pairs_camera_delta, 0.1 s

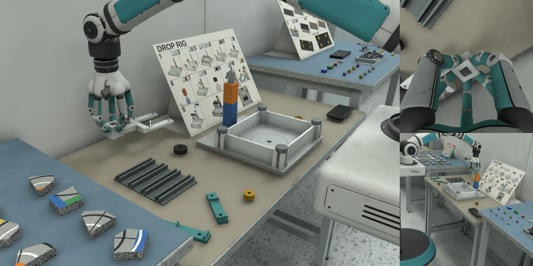R -233 -23 947, 0 91 42, -72 -29 62, 32, tips 0 -26 146, 23 -8 146, 12 20 145, -12 20 145, -22 -7 146. Base. Camera 471, 0 -91 -42

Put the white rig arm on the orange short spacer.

position x=+15 y=-26 z=-12 rotation rx=+0.0 ry=+7.0 rz=+2.9 grip=-15 thumb thumb_x=+0 thumb_y=+25 thumb_z=-15 index index_x=-34 index_y=+10 index_z=-24 middle middle_x=-4 middle_y=-30 middle_z=-16 ring ring_x=+4 ring_y=-27 ring_z=-14 little little_x=+33 little_y=+10 little_z=-23 | base forward=+0 left=+0 turn_left=+0.0
